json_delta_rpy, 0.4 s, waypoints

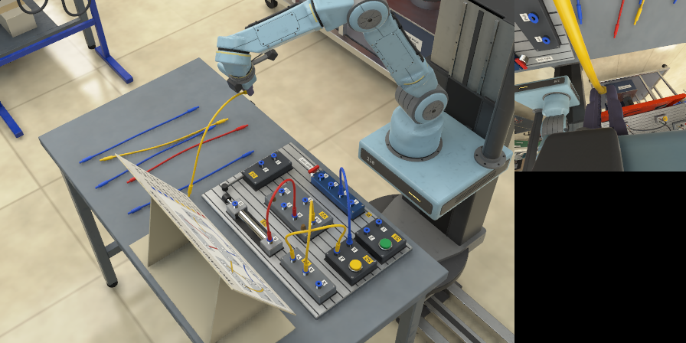R 466 -252 234, -30 -19 -94, 17 -98 14, 9. Base. Camera 1202 881 1398, -37 -56 -74, -80 60 -5

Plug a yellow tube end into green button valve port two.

{"arm": {"position": {"x": -16.8, "y": 2.8, "z": 91.5}, "rotation": {"roll": -16.5, "pitch": -19.9, "yaw": 13.5}, "grip": 0.00}, "base": {"forward": 0.0, "left": -0.2, "turn_left": 0.0}}
